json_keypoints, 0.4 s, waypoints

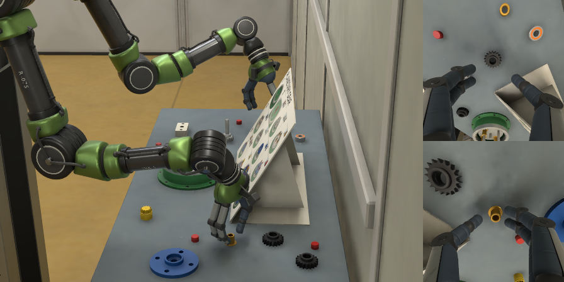R 552 -199 29, -1 0 -100, -57 -82 1, 36, tips 0 -27 145, 12 26 147, -12 26 147. L 560 409 108, 0 0 -100, 82 -58 0, 59, tips 0 39 146, 12 -37 147, -12 -37 146. Base. Camera 748 -1570 852, -16 91 -39, 99 16 -2
{"right": {"points": [552.3, -198.1, 148.7, 567.7, -175.8, 28.6, 535.7, -221.5, 28.9], "thumb": [0.0, -27.1, 145.3], "index": [11.5, 25.8, 146.8], "middle": [-11.5, 25.7, 146.8]}, "left": {"points": [560.1, 409.2, 228.1, 592.2, 386.2, 108.0, 527.5, 431.9, 108.1], "thumb": [0.0, 39.1, 145.5], "index": [11.5, -37.2, 146.9], "middle": [-11.5, -37.2, 146.3]}, "base": [0.0, 0.0, 0.000]}

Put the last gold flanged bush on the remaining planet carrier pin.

{"right": {"points": [552.1, -197.5, 144.5, 567.2, -175.7, 24.4, 535.9, -220.3, 24.7], "thumb": [0.0, -25.2, 145.3], "index": [11.5, 23.4, 146.8], "middle": [-11.5, 23.3, 146.8]}, "left": {"points": [560.1, 409.4, 228.0, 592.5, 386.1, 107.9, 527.2, 432.2, 108.0], "thumb": [0.0, 39.5, 145.5], "index": [11.5, -36.8, 146.9], "middle": [-11.5, -36.9, 146.4]}, "base": [0.1, 0.1, 0.000]}
